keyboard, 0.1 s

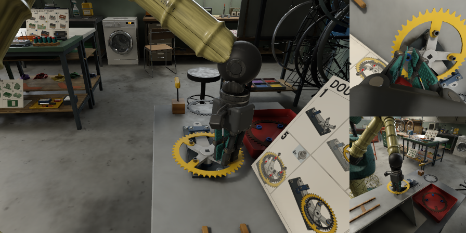R 131 358 453, 0 100 0, -56 0 83, 13. Base. Camera 1312, 0 48 87, 100 0 0

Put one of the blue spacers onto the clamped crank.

> a1 x1
